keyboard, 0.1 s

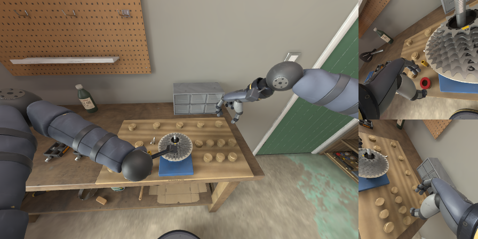R 195 317 381, 1 100 0, -62 1 79, 47, tips 15 15 124, 24 78 125, 7 78 125, -10 41 66, -21 39 59. L -138 472 253, 0 100 2, 47 2 -88, 54, tips 15 -12 124, 24 -81 125, 6 -82 126, -10 -40 66, -22 -39 60. Base. Camera 542, 0 66 75, 100 0 0

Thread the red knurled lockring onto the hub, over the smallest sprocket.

R> x1 L> f1
